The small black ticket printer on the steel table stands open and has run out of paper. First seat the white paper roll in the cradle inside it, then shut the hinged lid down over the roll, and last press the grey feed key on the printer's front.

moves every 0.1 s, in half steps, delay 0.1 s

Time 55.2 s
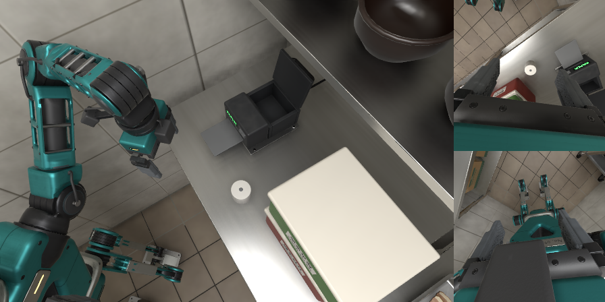C566 R430625229500600500474500404094e411604166 L455635311500600500527500596094e399607351

hold
L501500501503504500500
L505502503504510502500
L511504503506516500500
L514506504508522500500
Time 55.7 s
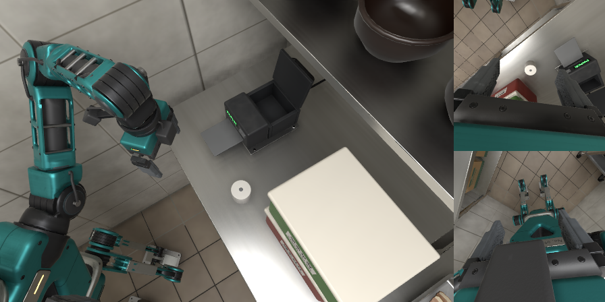C566 R430625229500600500474500404094e411604166 L456635311500600503533497594094e401606350

L517506504511528501500
L519508507513530502500
L521508508513530502500e505482482
L521506508513532502500
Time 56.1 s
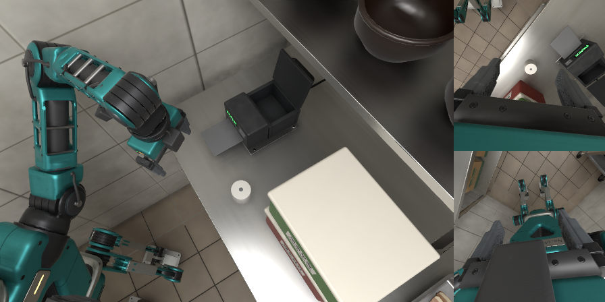C566 R430625229500600500474500404094e411604166 L461637313500599512553490584094e404604347

L519506507514532501500
L521508505514530501500
L521508505513530502500
L521506505511532501500
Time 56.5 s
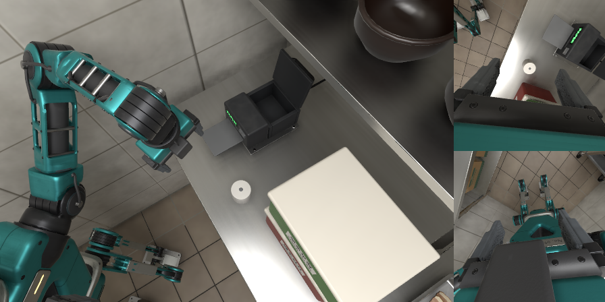C566 R430625229500600500474500404094e411604166 L464638314502598521570483570094e406603346

L522506507513532499500
L521506508514532501500
L519506507513532502500
L519506507513530502500
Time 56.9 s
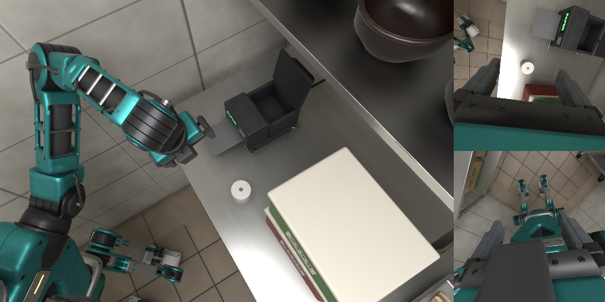C566 R430625229500600500474500404094e411604166 L470639316508595530586478545094e409603344

L522506507513530502500
L521506505513532502500
L521506505513532499500
L521506505513530499500
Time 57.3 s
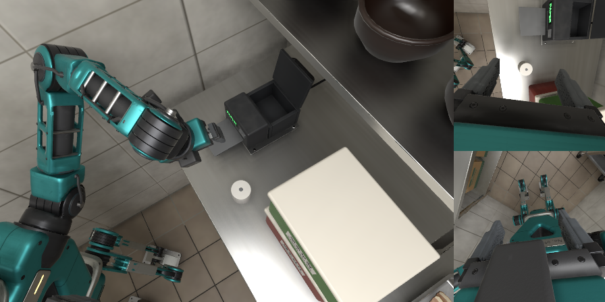C566 R430625229500600500474500404094e411604166 L474641317514592536594476524094e411603344

L521506503513530502500
L521506503513532502500
L522506504513532502500
L521506505513530502500
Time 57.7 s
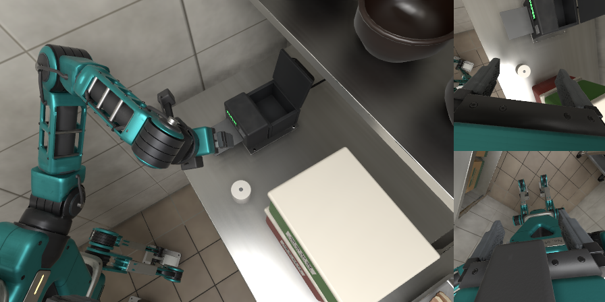C566 R430625229500600500474500404094e411604166 L479642318522589540597476498094e412604344

L522506504514530501500
L521506505513532499500
L521506505511532501500
L521506505513530502500
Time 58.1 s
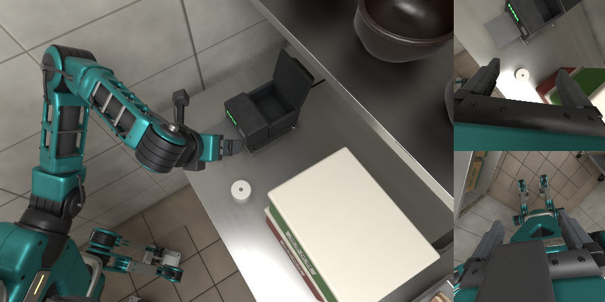C566 R430625229500600500474500404094e411604166 L483643319532585543594478473094e413606345

L522506504514530501500
L522506504513532502500
L522506504513532502500
L524506503513532502500
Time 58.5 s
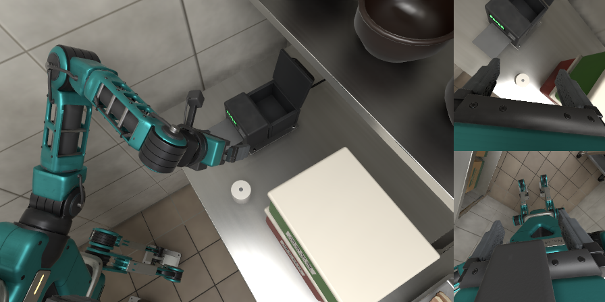C566 R430625229500600500474500404094e411604166 L489645320542581542583485447094e414609348

L524506503513532502500
L523508501513530499500
L523508501513530499500
L521506503513530502500
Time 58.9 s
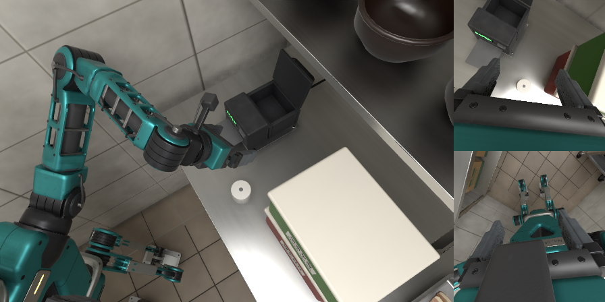C566 R430625229500600500474500404094e411604166 L494646320551577539568492427094e414612350

L518506500511528501500
L516504499508526500500
L513502499507520502500
L511502501506514500500
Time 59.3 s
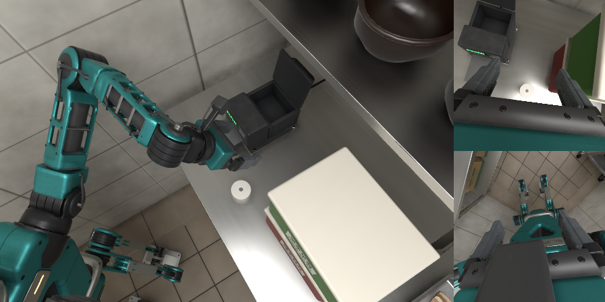C566 R430625229500600500474500404094e411604166 L498647320557575534554498416094e414614352

L506502500506508500500
hold
hold
L500502500
L497510494497500503500
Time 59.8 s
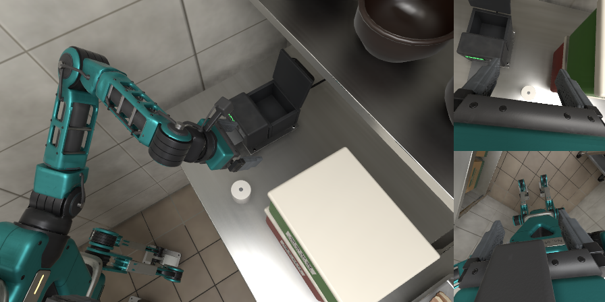C566 R430625229500600500474500404094e411604166 L499648320558574534550501413094e414615352

L494522487496500504500
L491536481495500507500
L488548478495500510500
L488554478494500511500
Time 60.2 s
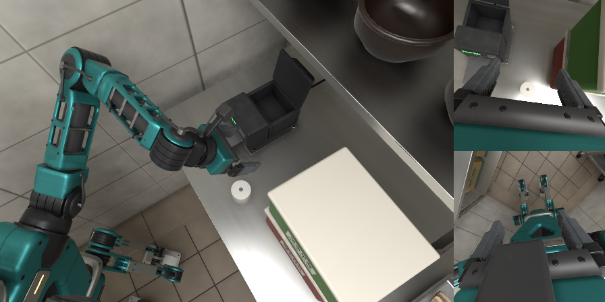C566 R430625229500600500474500404094e411604166 L497652318556577532550500413094e415615352

L487556479492500512500
L487560479492500512500
L490560480494500511500
L492558483494500511500
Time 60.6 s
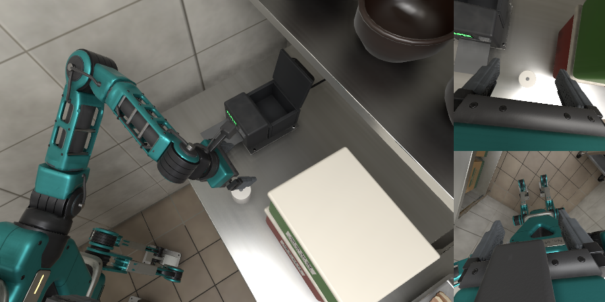C566 R430625229500600500474500404094e411604166 L494667312548583527550500413094e419617351

L495558486492502512500
L496558490492502512500
L496558493492500512500
L493558493492500512500
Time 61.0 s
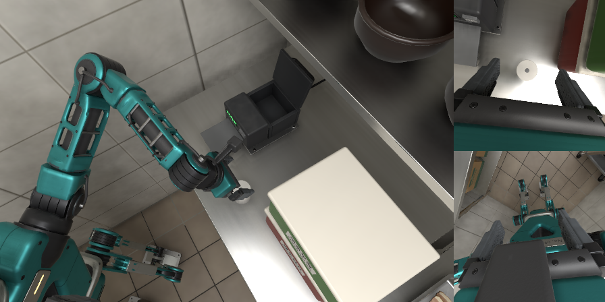C566 R430625229500600500474500404094e411604166 L493678310541588523549500413094e422619351

L495560494494500511500
L496560496495500510500
L500558497494500508500
L503556500
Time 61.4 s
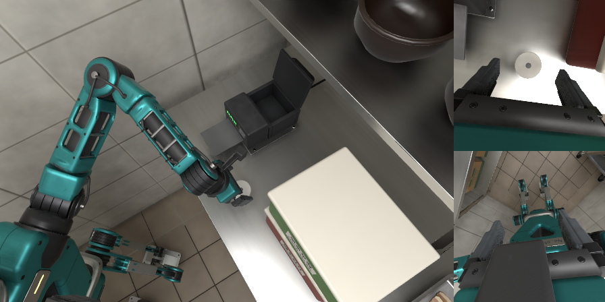C566 R430625229500600500474500404094e411604166 L492691308533592519549500413094e426622350

L507556502
L508552503
L508544503
L508530503500500500500
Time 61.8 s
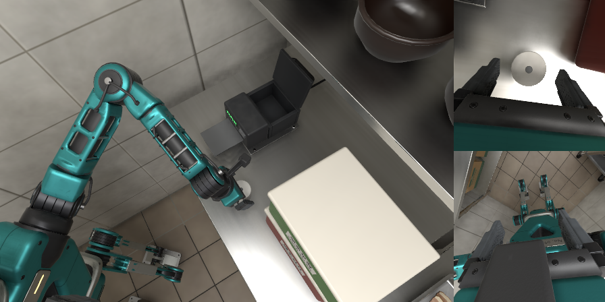C566 R430625229500600500474500404094e411604166 L494704309531593518549500413094e430625349

L505520503
Le504510502
hold
L501500501
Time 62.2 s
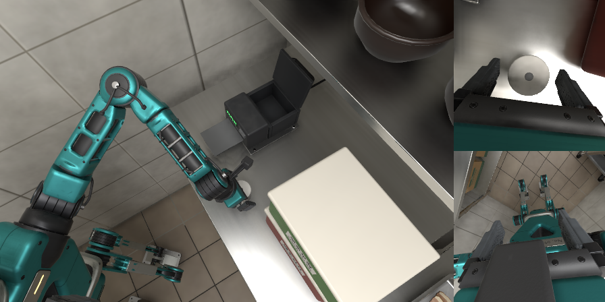C566 R430625229500600500474500404094e411604166 L495709309531593518550500413094e432627348

hold
L500500500500500500460
L500500500500500500460
L500500500500500500460
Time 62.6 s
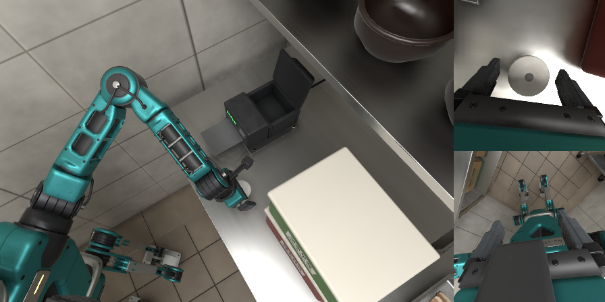C566 R430625229500600500474500404094e411604166 L495709309531593518549500413094e432627349

hold
L500500500500500500460
L500500500500500500460
L500500500500500500460
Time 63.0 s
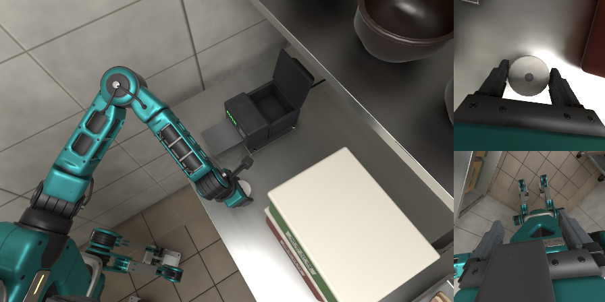C566 R430625229500600500474500404094e411604166 L495709309531593518549500413060e432627349

L500500500500500500460
L500500500500500500490
L500500500500500500490
L500500500500500500490
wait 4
L500486500
L501470501
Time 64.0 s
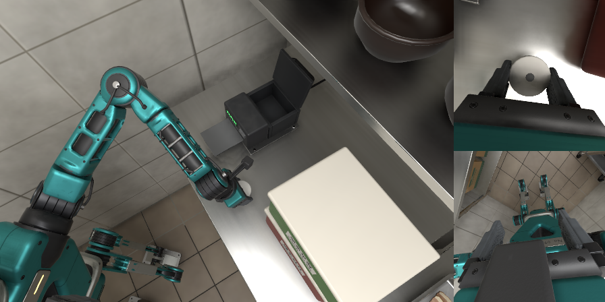C566 R430625229500600500474500404094e411604166 L495708310531593518550500413059e432627349

L503456503
L504446507
L508442515
L513444521
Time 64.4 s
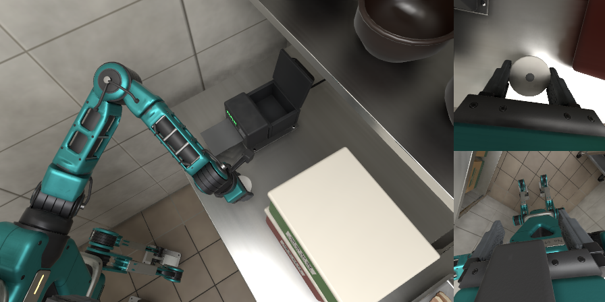C566 R430625229500600500474500404094e411604166 L496698311531593517549500413059e429625350

L520448528
L524450535
L529452544
L533454549
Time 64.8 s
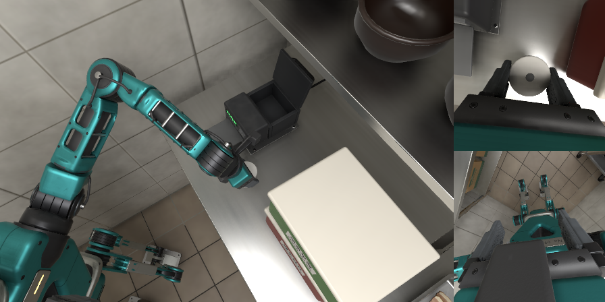C566 R430625229500600500474500404094e411604166 L501685319531593517549500413059e425624352

L531462553
L530468554
L528478555
L527484554
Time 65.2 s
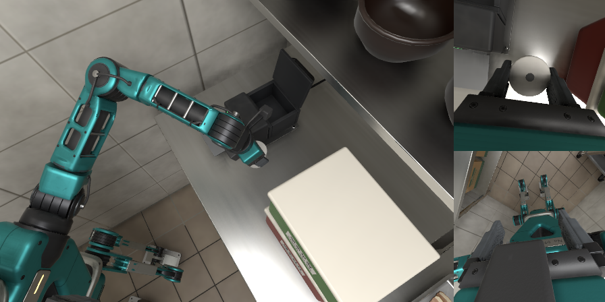C566 R430625229500600500474500404094e411604166 L507679329531593517549500413059e424624353

L525490555
L524492559
L524494559
L524494559
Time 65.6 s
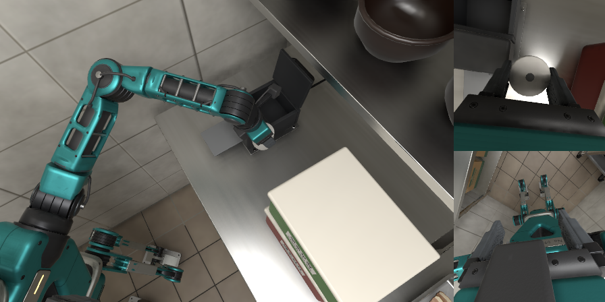C566 R430625229500600500474500404094e411604166 L513677342531593517549500413059e425626353

L523492562
L520494565
L520494565
L521494562
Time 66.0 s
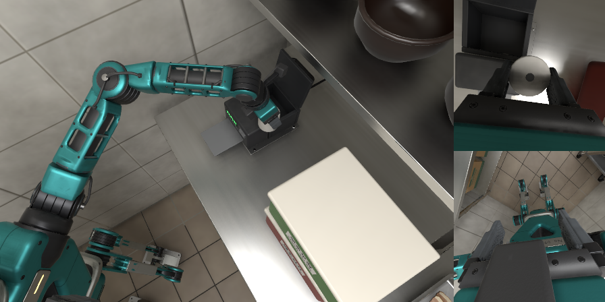C566 R430625229500600500474500404094e411604166 L518676358531593517549500413059e428627352

L519496558
L517502558
L512514556
L510526553
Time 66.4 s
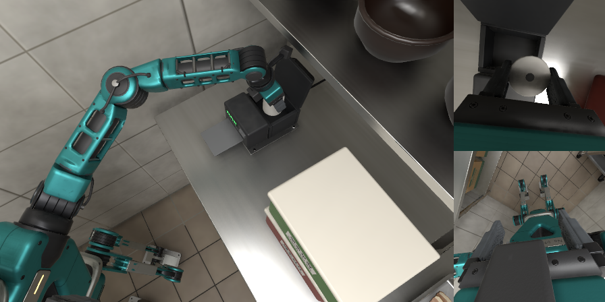C566 R430625229500600500474500404094e411604166 L522677371531593517549500413059e432629349

L507534544
L504534537
L501528528
L502520520
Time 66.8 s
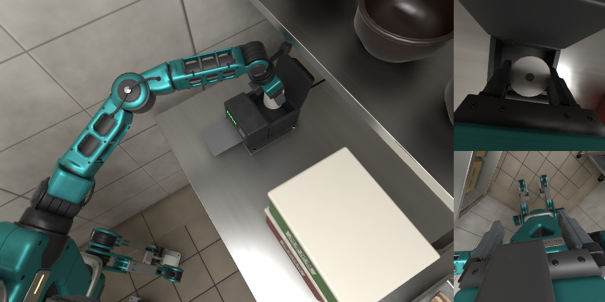C566 R430625229500600500474500404094e411604166 L523684379531593517549500413059e435634349

L501510510
hold
hold
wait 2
L500508500
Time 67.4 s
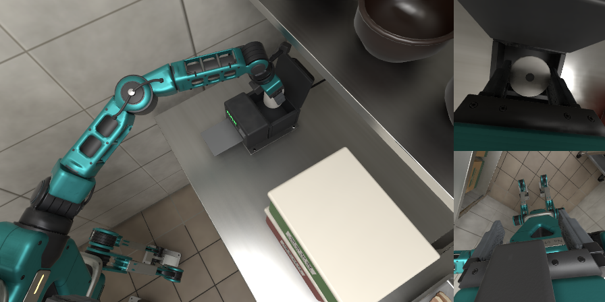C566 R430625229500600500474500404094e411604166 L523685381531593518549500413059e436635349

L500520500
L499530501
L496536501
L497540500
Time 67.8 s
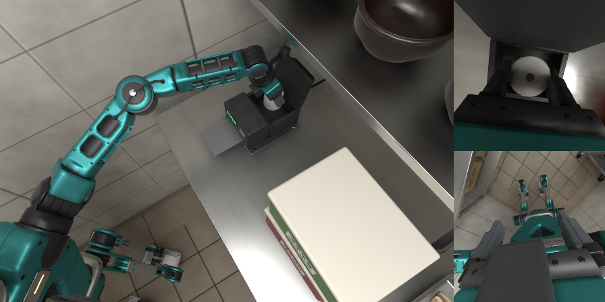C566 R430625229500600500474500404094e411604166 L523690381531593518549500413059e436636349

L500542500
L500538500
L499532499
L499526499
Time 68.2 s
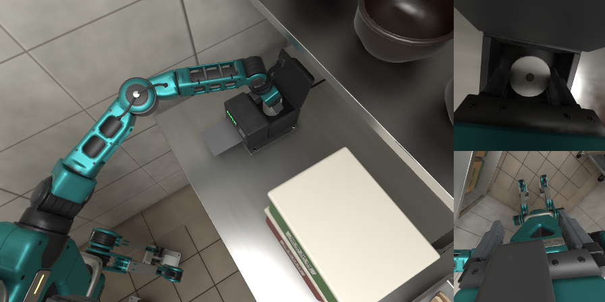C566 R430625229500600500474500404094e411604166 L523699381531593518550500413059e436639350

L500522500
L501516499
L503510500
L503506500
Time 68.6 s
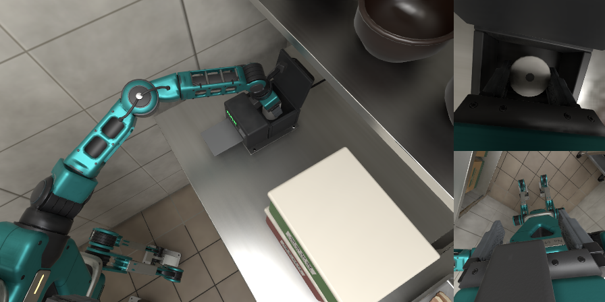C566 R430625229500600500474500404094e411604166 L523704381531593518550500413059e436641350

L500504500
hold
hold
L500506500500500500519
hold
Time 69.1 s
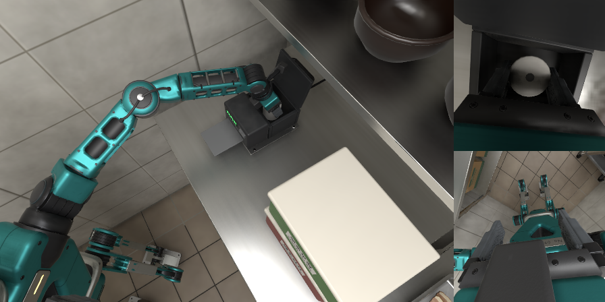C566 R430625229500600500474500404094e411604166 L523704381531593518549500413059e436641350

hold
hold
hold
hold
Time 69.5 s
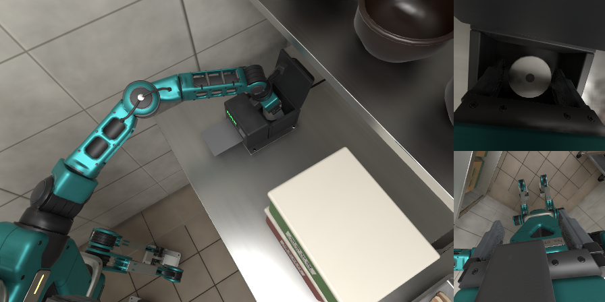C566 R430625229500600500474500404094e411604166 L523705381531593518549500413078e436642350

L500494500
L500484500
L500472500501500499500
L499460499503500497500
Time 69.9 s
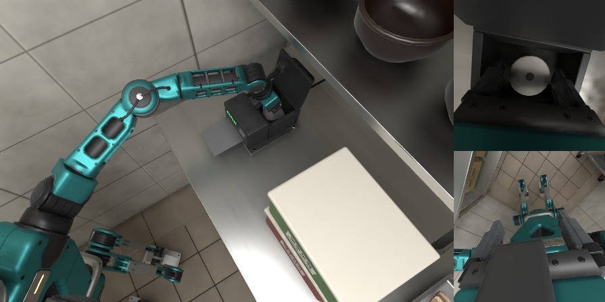C566 R430625229500600500474500404094e411604166 L523703381532593518550500413078e436641350

L497454500502500496497
L501452501503500495500
L504450502506500492485
L504450502508500488500
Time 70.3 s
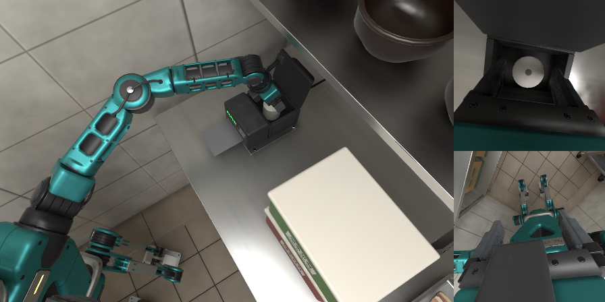C566 R430625229500600500474500404094e411604166 L523691381536591521549500413067e432637352

L505448503508500485484
L510446505508500485500
L511448506509500486487
L512456508508500488500
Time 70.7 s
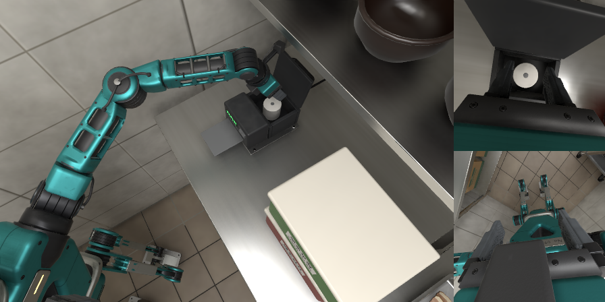C566 R430625229500600500474500404094e411604166 L525681381545586526549500413046e428635354

L511466506505500490496
L508474506503500492500
L505482503503500495500
hold
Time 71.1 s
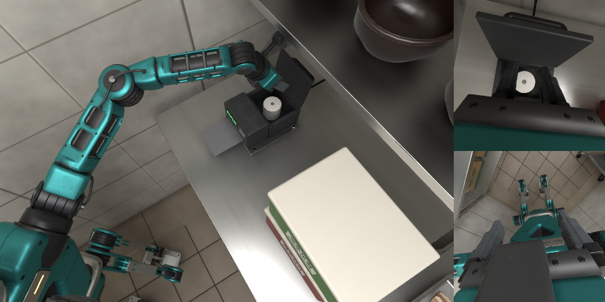C566 R430625229500600500474500404094e411604166 L527673383551581529549500413038e426633355

hold
hold
L501490501502500496494
L505476503505500493483
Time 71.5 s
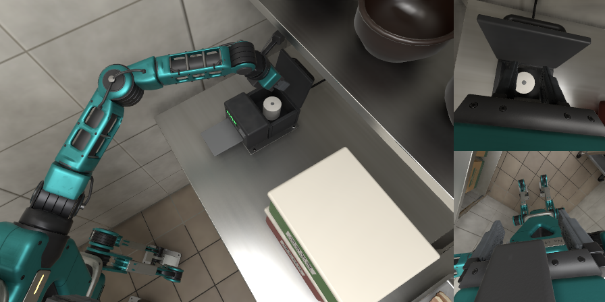C566 R430625229500600500474500404094e411604166 L527672383552580530549500413038e426633355

L510466505506500489500
L514462506508500485474
L515462511511500482500
L519464512511500482483
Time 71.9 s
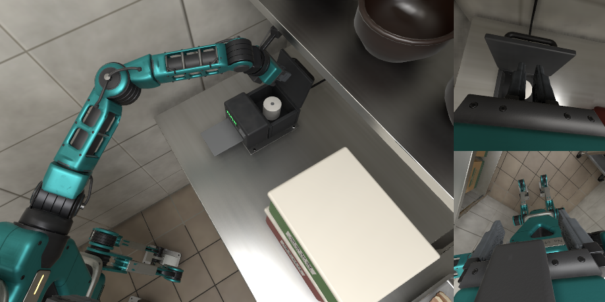C566 R430625229500600500474500404094e411604166 L530665384559573533549500413012e425632356

L522472513511500482500
L526480514511500482500
L532488517509500484500
L537492520509500484500
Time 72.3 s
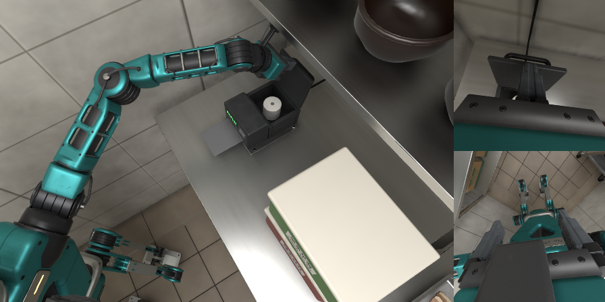C566 R430625229500600500474500404094e411604166 L535660387568562539549500413000e424632356

L538494522508500485500
L536498522508500488500
L532506517505500490500
L527516516503500495500
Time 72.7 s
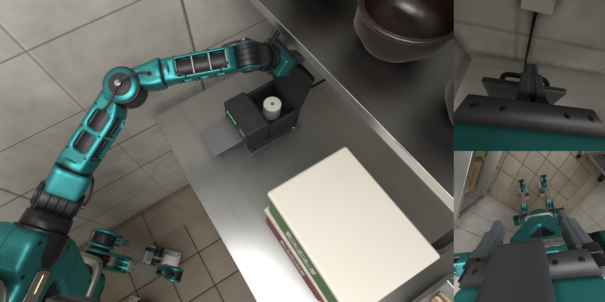C566 R430625229500600500474500404094e411604166 L543659392574552542549500413000e430632353

L523520514503500495500
L519522512
L514518509502500496500
L510514505
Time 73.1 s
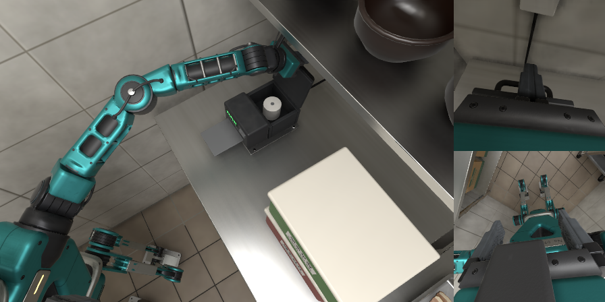C566 R430625229500600500474500404094e411604166 L548664395576549543549500413000e435635349

hold
L501502501
hold
hold
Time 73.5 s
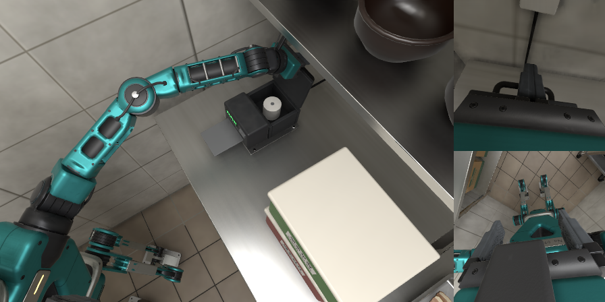C566 R430625229500600500474500404094e411604166 L549665395576548543550500413000e437636348

L496502496
L492504494
L486504494499500501500
L482504492498500504500
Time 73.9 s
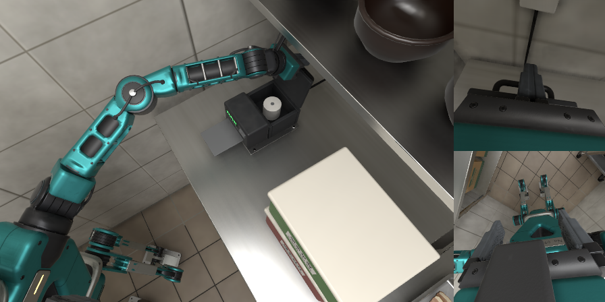C566 R430625229500600500474500404094e411604166 L547665394576548543549500413000e435635350

L478502490498500507500
L477500489495500510500
L475496487494500508500
L477494486494500508500
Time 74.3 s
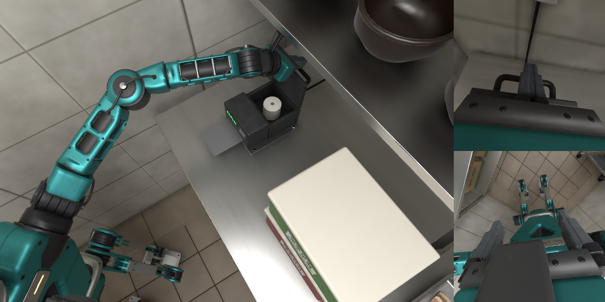C566 R430625229500600500474500404094e411604166 L543665392573553542550500413000e431634352

L477496486494500511500
L477500486494500511500
L477500486495500510500
L477502486497500508500
